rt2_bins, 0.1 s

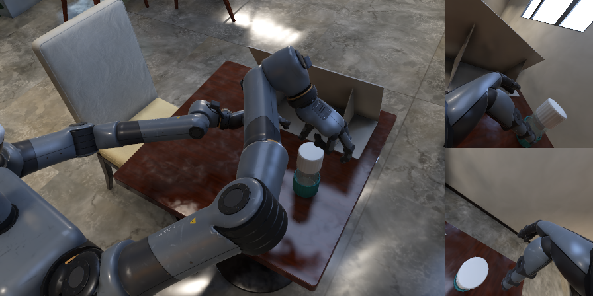R 626 -355 1019, 0 0 -100, 3 -100 0, 93, tips 17 -8 123, 29 101 125, 6 101 125, -13 40 66. L 693 -176 890, -11 -96 -26, -99 11 0, 95, tips 17 10 123, 29 -101 125, 6 -103 124, -13 -40 66. Camera 50 -562 1692, 49 44 -75, 61 -79 -7

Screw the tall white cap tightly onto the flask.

1 128 128 128 128 128 128 8 128 128 128 128 128 128 128 128 128 128 128 128 128 128 128 128 128 128 2 128 128 128 128 128 128 128 128 128 128 128 128
